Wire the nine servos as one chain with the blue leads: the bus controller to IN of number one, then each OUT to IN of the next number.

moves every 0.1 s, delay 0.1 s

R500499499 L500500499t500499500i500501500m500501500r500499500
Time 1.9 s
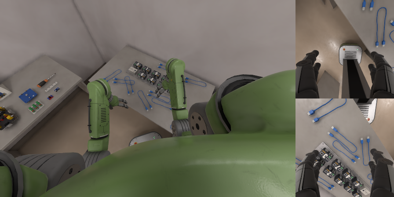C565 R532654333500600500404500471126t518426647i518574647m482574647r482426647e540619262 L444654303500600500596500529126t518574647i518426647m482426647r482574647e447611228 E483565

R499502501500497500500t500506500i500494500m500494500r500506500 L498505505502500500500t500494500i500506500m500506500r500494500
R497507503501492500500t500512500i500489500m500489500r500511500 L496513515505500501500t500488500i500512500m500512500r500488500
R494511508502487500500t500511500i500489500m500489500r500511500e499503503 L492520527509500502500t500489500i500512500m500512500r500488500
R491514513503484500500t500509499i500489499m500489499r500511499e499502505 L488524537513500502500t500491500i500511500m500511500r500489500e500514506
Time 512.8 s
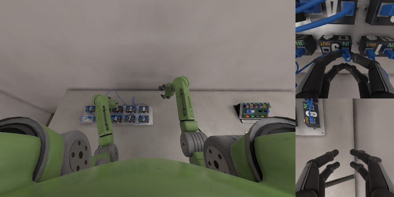C561 R532664354478591536504464593027t519478646i518521647m482522647r482479647e547611254 L426689338500595533400499501008t518513644i518489646m482495646r482504647e448637244 E500560

Lt501475486i500541472m500542467r500458466
Lt501482491i500531482m500531479r500469478
Lt501496499i500509495m500506494r500495494
Lt500506502i500492501m500487500r500515500
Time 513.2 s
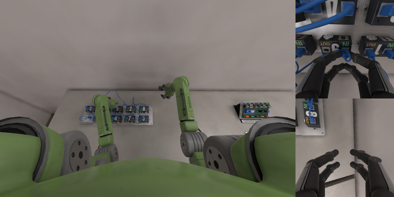C561 R532664354478591536504464593027t519478646i518521647m482522647r482479647e547611254 L426689338500594533400499501009t518513644i518489646m482495647r482504647e448638244 E500560

Lt500508502i500490501m500485500r500517500
Lt500508502i500489501
Lt500504501i500493501m500492501r500508501
Li500498500
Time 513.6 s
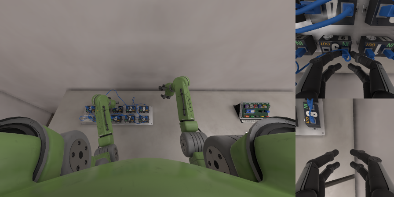C561 R532664354478591536504464593027t519478646i518521647m482522647r482479647e547611255 L426689338499594533400499501024t518521647i518481647m482482646r482518646e447638244 E500560

L500499499t500502500i500498500m500496500r500503500
L501496498t500507500i500493500m500491500r500508500
L503492497t500512500i500487500m500486500r500513500
L504488495t500516500i500483500m500483500r500517500
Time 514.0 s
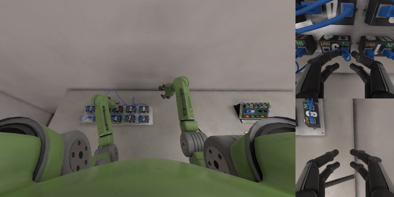C561 R532664354478591536504464593027t519478646i518521647m482522647r482479647e547611255 L426688338499594533400499501032t518524647i518477647m482477646r482523647e448637244 E500560

L504486494t500517500i500481500m500482500r500519500
L504485495t500514500i500485500m500485500r500516500
L504485496
L502485496
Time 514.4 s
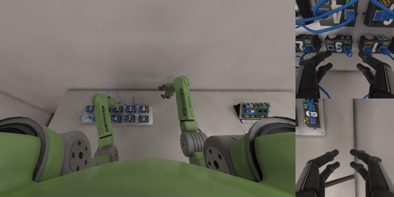C561 R532664354478591536504464593027t519478646i518521647m482522647r482479647e547611255 L427682336499594533400499501072t518544647i518457647m482457647r482543647e448637242 E500560

L501484496
L501484496
L501484496
L500484497
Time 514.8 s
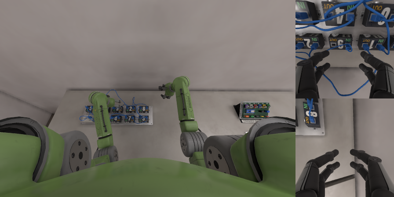C561 R532664354478591536504464593027t519478646i518521647m482522647r482479647e547611255 L428676335499594533400499501079t518547647i518453647m482452647r482548647e448636242 E500560

L500484497
L500485496
L500484496
L500484497
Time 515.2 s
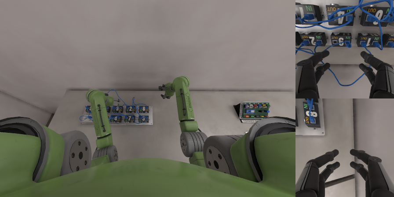C561 R532664354478591536504464593027t519478646i518521647m482522647r482479647e547611255 L428670334499594533400499501079t518547647i518453647m482452647r482548647e448634242 E500560

L500484497
L500484497
L500485496
L501488497
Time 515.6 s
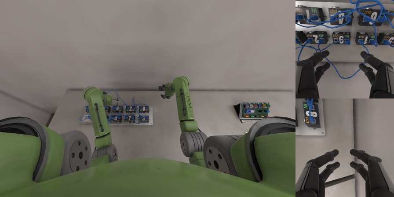C561 R532664354478591536504464593027t519478646i518521647m482522647r482479647e547611255 L428662333499594533400499501079t518547647i518453647m482452647r482548647e448633243 E500560

L500491498
L500495498
L500498499
hold
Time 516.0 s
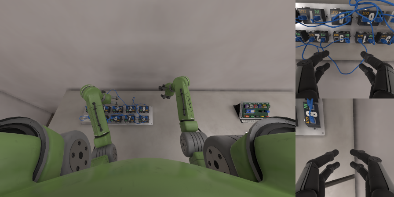C561 R532664354478591536504464593027t519478646i518521647m482522647r482479647e547611255 L428658332499594533400499501079t518547647i518453647m482452647r482548647e448631244 E500560

hold
R501500498498503503500t500497500i500504500m500503500r500496500 L491501490502498497500t500503500i500497500m500497500r500503500
R502501496494507505500t500492500i500509500m500509500r500491500 L480502480504497494500t500509500i500491500m500491500r500508500
R503501495491511507500t500487500i500514500m500514500r500486500 L469502471507496491500t500510500i500490500m500490500r500510500
